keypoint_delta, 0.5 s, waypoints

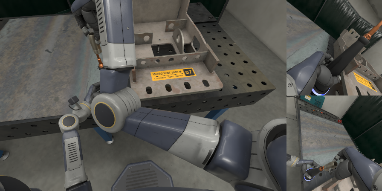R -158 243 381, 0 100 -1, -81 0 59, 10, tips 16 30 124, 16 65 125, 6 45 63, -10 43 56, -22 42 51. L -154 502 377, 86 22 47, 48 0 -88, 39, tips 16 -20 124, 21 -72 125, 4 -76 125, -12 -78 121, -27 -87 110. Head -9 56. Camera 641, 0 83 55, 100 0 0

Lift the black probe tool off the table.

R497499504493500505509500494t502517495i502483495m500500500r500500500l500500500 L500499500493500512507500486t502458484i500523493m500513497r500505500l500499500
